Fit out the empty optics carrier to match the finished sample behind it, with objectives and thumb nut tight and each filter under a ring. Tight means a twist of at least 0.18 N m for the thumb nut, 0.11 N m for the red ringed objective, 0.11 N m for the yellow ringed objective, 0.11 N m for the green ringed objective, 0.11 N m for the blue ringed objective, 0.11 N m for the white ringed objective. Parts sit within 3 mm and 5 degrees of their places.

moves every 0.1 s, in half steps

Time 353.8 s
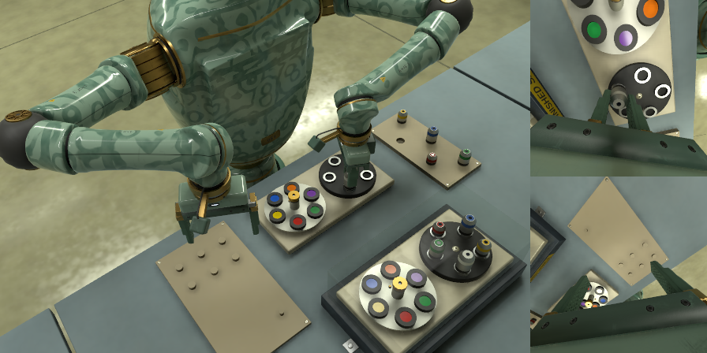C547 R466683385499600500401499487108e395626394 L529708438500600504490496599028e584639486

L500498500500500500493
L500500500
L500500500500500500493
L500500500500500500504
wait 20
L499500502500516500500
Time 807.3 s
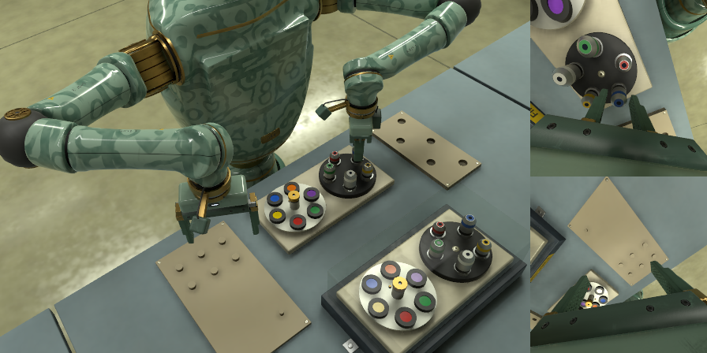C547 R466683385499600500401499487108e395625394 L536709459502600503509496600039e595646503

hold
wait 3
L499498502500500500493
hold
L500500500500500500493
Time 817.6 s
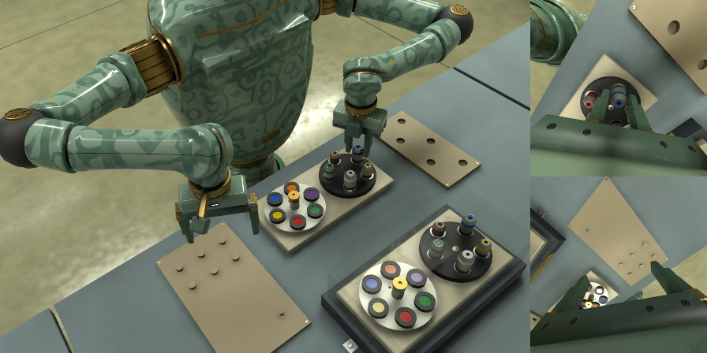C547 R466683385499600500401499487108e395625394 L539708462504600497589495455032e594659505

L500500500500500500493
L500500500
L499500502500500500493
hold
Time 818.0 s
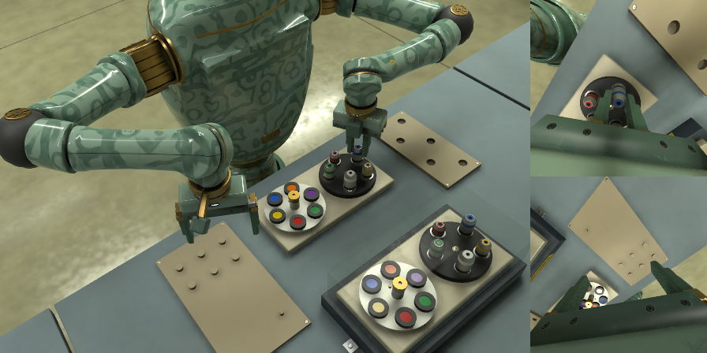C547 R466683385499600500401499487108e395625394 L539708462504600498589495455024e594659505

L499498502500500500493
L499498502500500500504
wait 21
L500498500500504500500
L500498500500514500500
L499498502500520500500
L499498502500520500500
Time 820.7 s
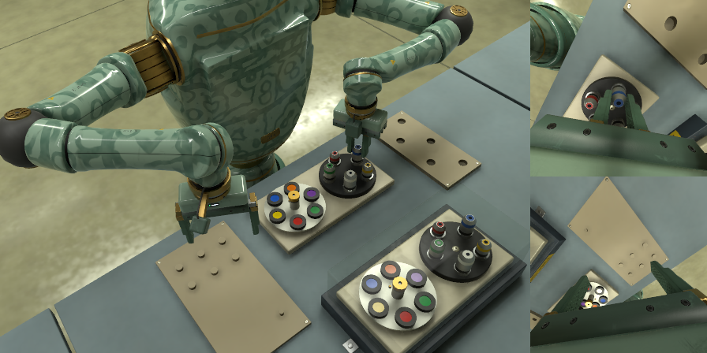C547 R466683385499600500401499487108e395625394 L539708462504600497585495448024e594659505

L500500500500498500500
hold
hold
hold
hold
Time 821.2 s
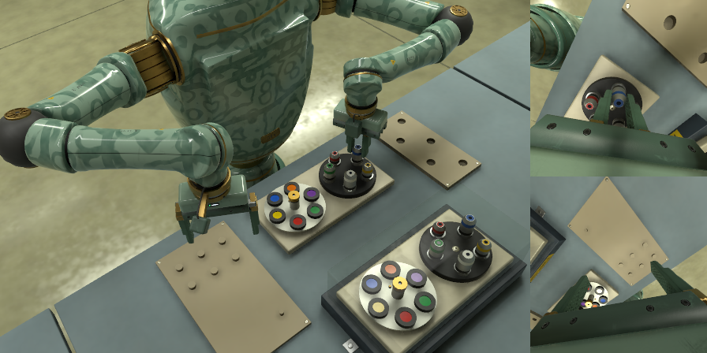C547 R466683385499600500401499487108e395625394 L539708462504600497585495448024e594659505

L500500500500498500515
hold
hold
L499498502
hold
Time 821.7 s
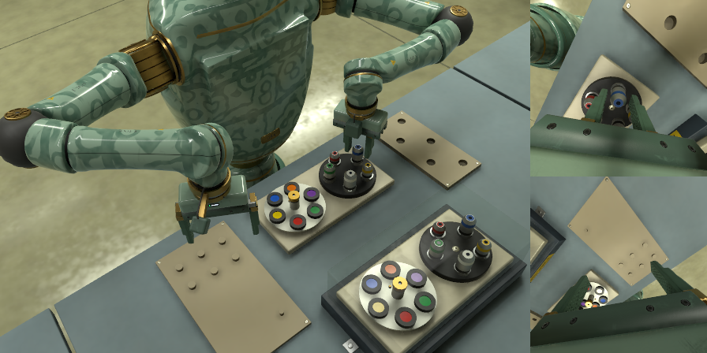C547 R466683385499600500401499487108e395625394 L539708462504600498586496449039e594659505

hold
hold
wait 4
L500488500
L499474502
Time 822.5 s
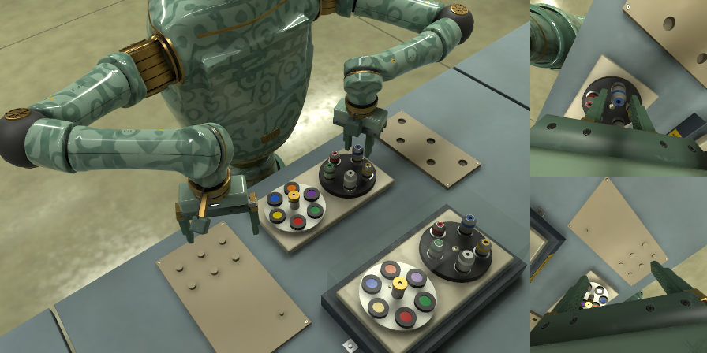C547 R466683385499600500401499487108e395625394 L539707462504600497586495449039e594658505

L499460502
L501446503
L515438510
L534436517500500500512
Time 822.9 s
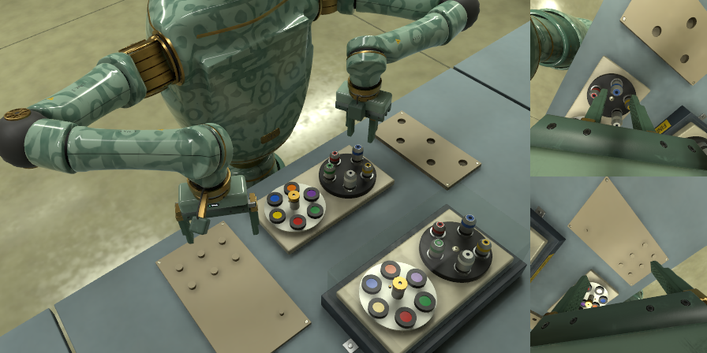C547 R466683385499600500401499487108e395625394 L541695463504600497586495449039e596649505

L556456528
L569476537500500500516
L576486541
L578488542501500498512
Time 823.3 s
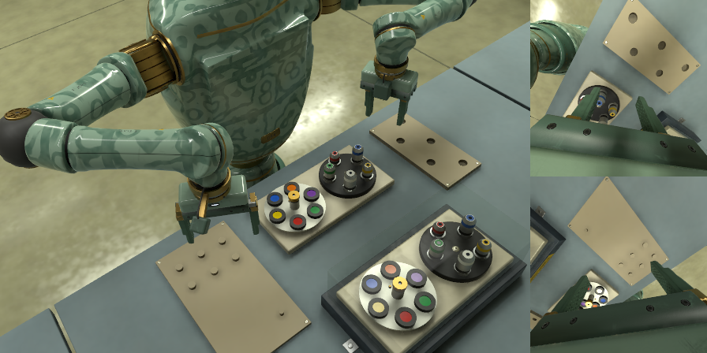C547 R466683385499600500401499487108e395626394 L556689471504600497586495449075e600646522

L575490543
L574492544501500498512
L573494549
L572496555502500501512
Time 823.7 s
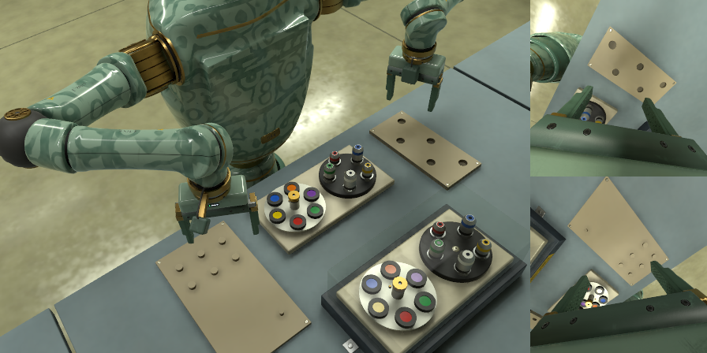C547 R466683385499600500401499487108e395626394 L572688481504600497586495449099e601646542

L567496559
L560496562501500498510
L554498567
L551498570
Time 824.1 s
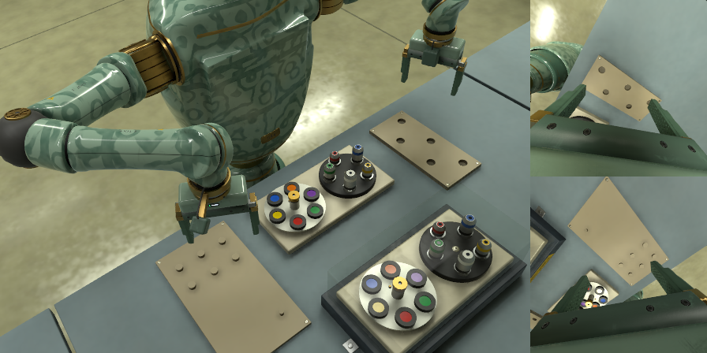C547 R466683385499600500401499487108e395626394 L585687495504600497586495448110e597646561

L545498564
L541498554
L536498544
L529498537
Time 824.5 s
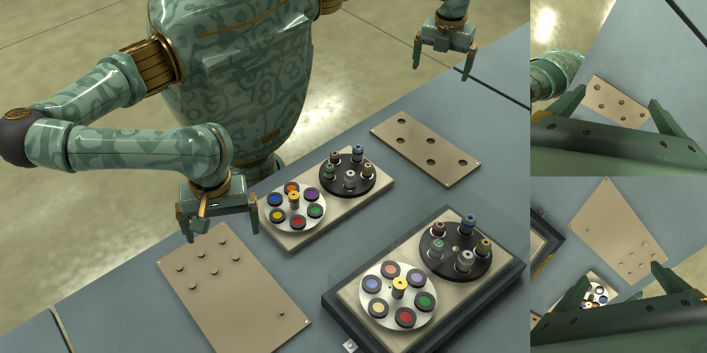C547 R466683385499600500401499487108e395626394 L594687506504600497586495448110e590644575

L521500530
L516500524
L513500517
L510500511
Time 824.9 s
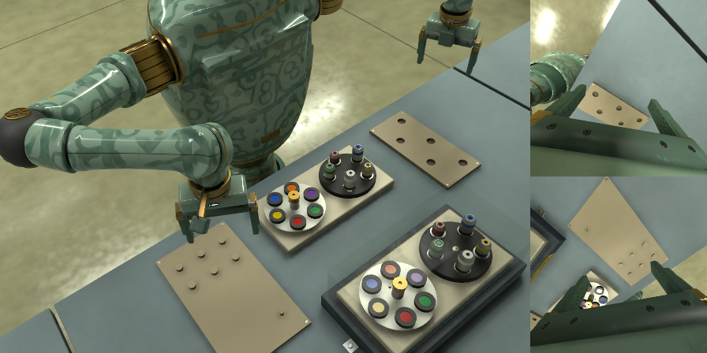C547 R466683385499600500401499487108e395625394 L597687511504600497586495448110e587643580

Re501500498 L506498506e498508503
L504498505e499510502
hold
hold
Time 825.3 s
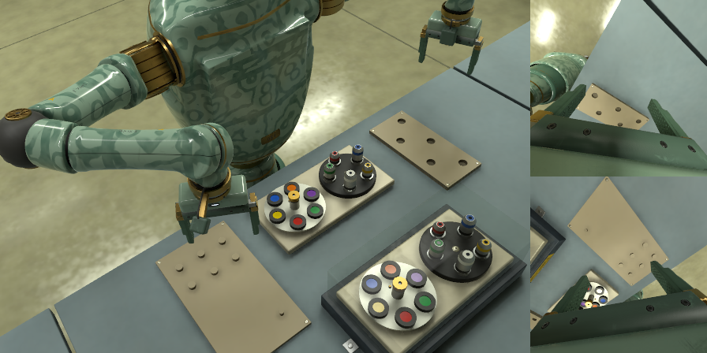C547 R466683385499600500401499487108e395626394 L598687512504600498586495449110e587644580

L499498502
hold
hold
hold
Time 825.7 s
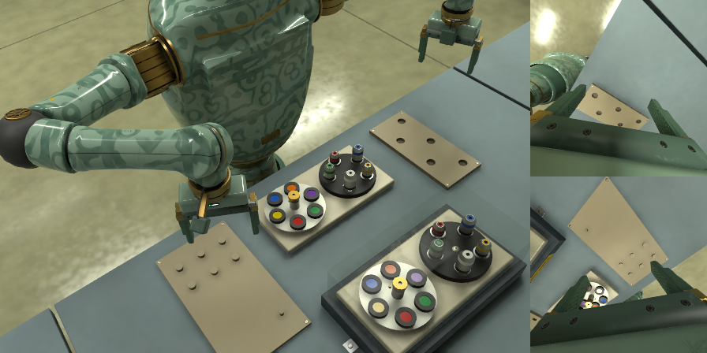C547 R466683385499600500401499487108e395626394 L598687512504600498586495449110e587644580

hold
hold
hold
hold
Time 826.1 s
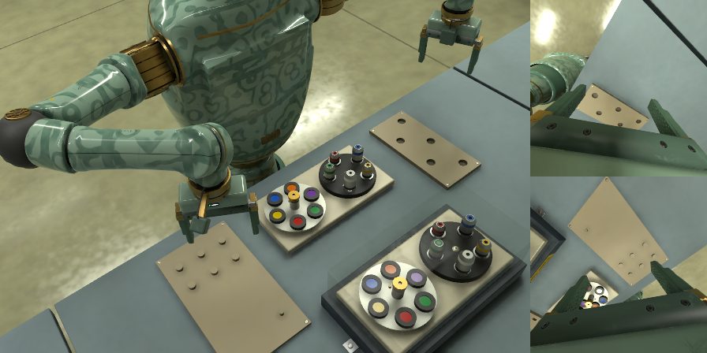C547 R466683385499600500401499487108e395626394 L598687512504600498586495449110e587644580

done
